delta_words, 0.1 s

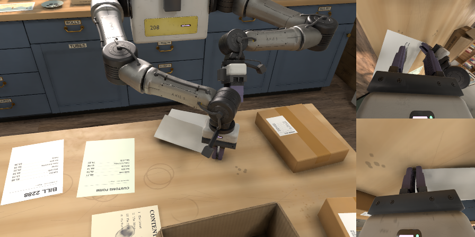R 126 630 618, 0 100 1, -96 0 27, 8. L 181 539 762, 3 81 -59, 12 -59 -80, 45. Base. Camera 1503, 1 63 78, 100 -1 0

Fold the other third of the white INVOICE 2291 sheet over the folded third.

R left 37 down 4 near 20 cw 18 open 1 L right 13 up 9 near 8 tipaway 8 ccw 1 tipright 1 open 40 B500500500
